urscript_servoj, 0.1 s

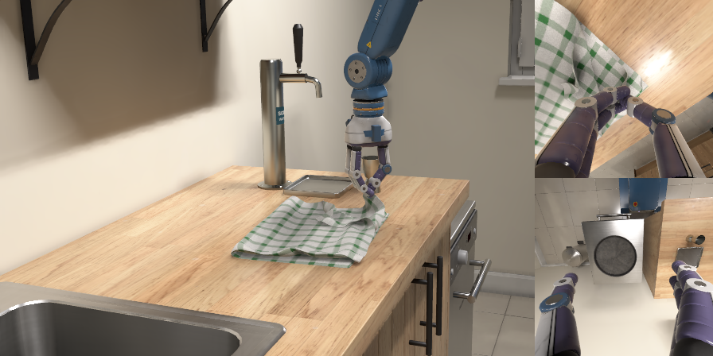R joints 164 1 84 -1 -79 -90, 532 -233 1334, 0 0 -100, 0 100 0, 126, tips 0 -75 146, 12 74 147, -12 74 147. L joints 135 27 110 -43 -27 61, 486 333 969, 0 0 -100, -75 -67 0, 0, tips 0 2 144, 12 1 145, -12 -2 146. Torso joints 838. Camera 76 1709 1340, 40 -88 -23, -91 -41 -4
servoj([2.8709, 0.0220, 1.4725, -0.0215, -1.3819, -1.5756]) # right
rq_move(0) # right
set_thumb([0.000, -0.075, 0.146]) # right
set_index([0.012, 0.074, 0.147]) # right
set_middle([-0.012, 0.074, 0.147]) # right
servoj([2.3494, 0.4630, 1.9168, -0.7425, -0.4688, 1.0682]) # left
rq_move(255) # left
set_thumb([0.000, 0.002, 0.144]) # left
set_index([0.012, 0.001, 0.145]) # left
set_middle([-0.012, -0.002, 0.146]) # left
set_torso([0.838])

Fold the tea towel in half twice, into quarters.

servoj([2.8716, 0.0208, 1.4730, -0.0207, -1.3819, -1.5754]) # right
servoj([2.3622, 0.4818, 1.9090, -0.7426, -0.4879, 1.0583]) # left
set_thumb([0.000, -0.019, 0.132]) # left
set_index([0.012, 0.015, 0.137]) # left
set_middle([-0.012, 0.016, 0.136]) # left
